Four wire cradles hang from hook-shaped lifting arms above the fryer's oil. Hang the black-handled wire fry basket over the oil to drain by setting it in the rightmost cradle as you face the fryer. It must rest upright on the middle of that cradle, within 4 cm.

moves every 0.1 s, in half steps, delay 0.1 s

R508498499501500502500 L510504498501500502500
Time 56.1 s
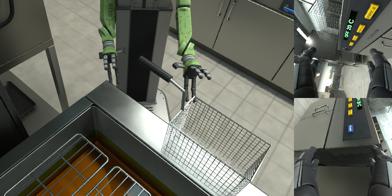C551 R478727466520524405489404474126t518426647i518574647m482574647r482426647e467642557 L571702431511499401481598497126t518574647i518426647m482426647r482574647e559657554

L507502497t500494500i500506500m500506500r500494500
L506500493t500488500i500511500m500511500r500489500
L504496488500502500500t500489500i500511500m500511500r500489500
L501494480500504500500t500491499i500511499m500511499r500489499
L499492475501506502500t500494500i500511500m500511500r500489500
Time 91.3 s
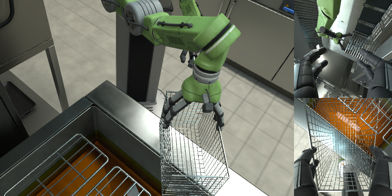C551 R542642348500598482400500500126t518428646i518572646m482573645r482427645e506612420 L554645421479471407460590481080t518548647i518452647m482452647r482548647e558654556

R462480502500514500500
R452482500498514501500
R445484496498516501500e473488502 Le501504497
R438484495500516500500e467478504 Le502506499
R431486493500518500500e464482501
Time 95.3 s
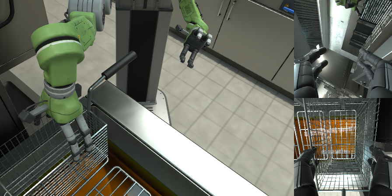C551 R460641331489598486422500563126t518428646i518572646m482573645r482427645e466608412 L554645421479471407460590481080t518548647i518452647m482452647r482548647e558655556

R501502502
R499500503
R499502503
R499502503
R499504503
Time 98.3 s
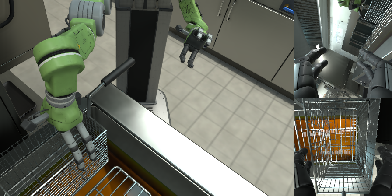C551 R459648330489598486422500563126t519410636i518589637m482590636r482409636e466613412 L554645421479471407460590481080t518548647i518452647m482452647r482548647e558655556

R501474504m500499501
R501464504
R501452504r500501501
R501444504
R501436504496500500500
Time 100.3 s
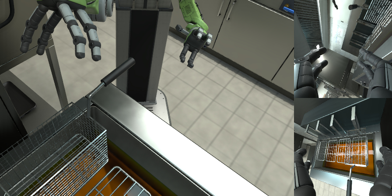C551 R463588346495568427424544547126t519409636i518591635m482591636r482409636e466612428 L554645421479471407460590481080t518548647i518452647m482452647r482548647e558655556

R507480529482500499500
R508484525486500497500
R507490519490500497500
R505494513494500500500
hold
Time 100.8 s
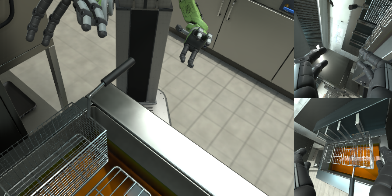C551 R465583352497557418424552539126t519409636i518591635m482591636r482409636e467619432 L554645421479471407460590481080t518548647i518452647m482452647r482548647e558655556

hold
hold
hold
hold
R499500503
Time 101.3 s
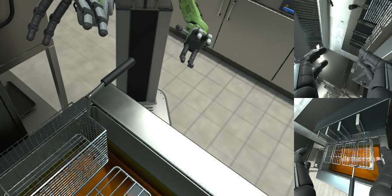C551 R465583353496557418424552539126t519409636i518591635m482591636r482409636e467620432 L554645421479471407460590481080t518548647i518452647m482452647r482548647e558655556

hold
hold
hold
hold
hold
hold
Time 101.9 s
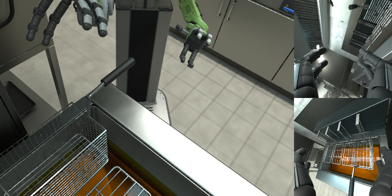C551 R465583353496557418424552539126t519409636i518591635m482591636r482409636e467620432 L554645421479471407460590481080t518548647i518452647m482452647r482548647e558655556

hold
hold
hold
hold
hold
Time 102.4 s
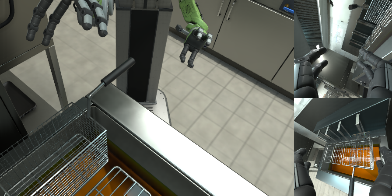C551 R465583353496557418424552539126t519409636i518591635m482591636r482409636e467620432 L554645421479471407460590481080t518548647i518452647m482452647r482548647e558655556

hold
hold
hold
hold
hold
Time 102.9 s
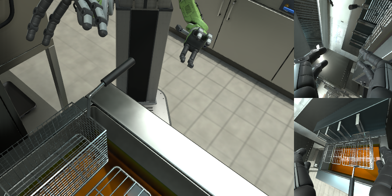C551 R465583353496557418424552539126t519409636i518591635m482591636r482409636e467620432 L554645421479471407460590481080t518548647i518452647m482452647r482548647e558655556

done
